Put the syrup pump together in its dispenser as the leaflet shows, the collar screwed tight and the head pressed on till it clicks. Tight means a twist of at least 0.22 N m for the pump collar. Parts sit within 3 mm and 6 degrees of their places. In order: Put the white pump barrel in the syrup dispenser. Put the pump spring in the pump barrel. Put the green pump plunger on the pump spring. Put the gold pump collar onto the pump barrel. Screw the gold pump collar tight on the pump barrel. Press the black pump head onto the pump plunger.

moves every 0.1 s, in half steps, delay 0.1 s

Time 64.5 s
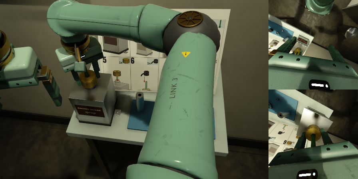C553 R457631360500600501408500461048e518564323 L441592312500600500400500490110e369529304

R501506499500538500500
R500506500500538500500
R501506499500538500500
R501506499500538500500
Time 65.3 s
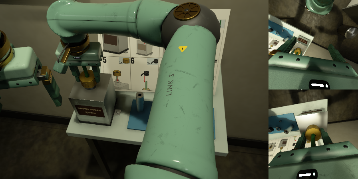C553 R457631360500600501401500516048e517560323 L441592312500600500400500490110e369529304

R499506499499538501500
R501506499499538501500
R500506500500538500500
R500506500500538500500
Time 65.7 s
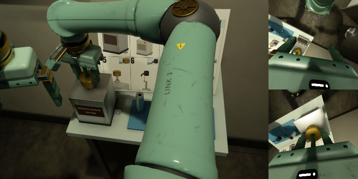C553 R457631360500600501409500542048e517558322 L441592312500600500400500490110e369529304

R500506500500538500500
R500506500500538500500
R500506500500538500500
R500506500500538500500
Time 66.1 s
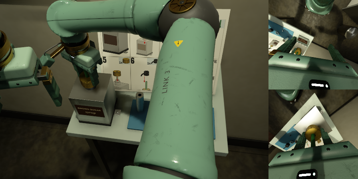C553 R457631359501600501424500565048e516556322 L441592312500600500400500490110e369529304

R500506500500538500500
R500506500500538500500
R500506500500538500500
R499506499500538500500
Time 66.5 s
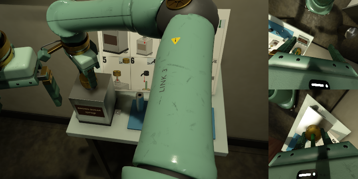C553 R457631359501600500445500583048e515554322 L441592312500600500400500490110e369529304

R499506499500534500500
R499506499500528500500
R499506499500516500500
hold
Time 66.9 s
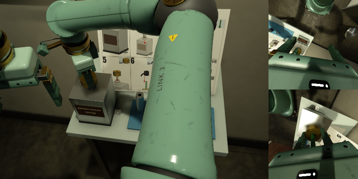C553 R457631359501600500464500593048e515552322 L441592312500600500400500490110e369529304

R499506499499502501500
hold
hold
R499504499500500500532
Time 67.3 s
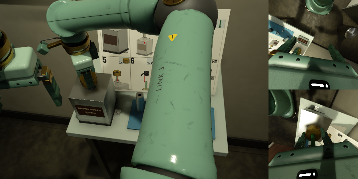C553 R457631359501600500465500594048e515553322 L441592312500600500400500490110e369529304

R499500499
hold
hold
hold
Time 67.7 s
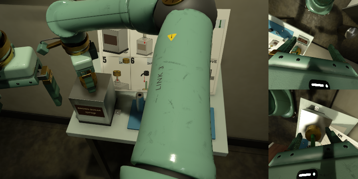C553 R457631359501600500465500594080e515553322 L441592312500600500400500490110e369529304

hold
hold
R500500500500494500500
R500500500500486500500
R500498500500478500500
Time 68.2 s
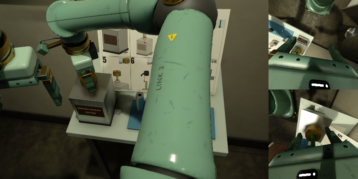C553 R457631359501600500462500593080e515553322 L441592312500600500400500490110e369529304

R500498500500470500500
R501500499500458500500
R500500497500448500500
R500500497500440500500
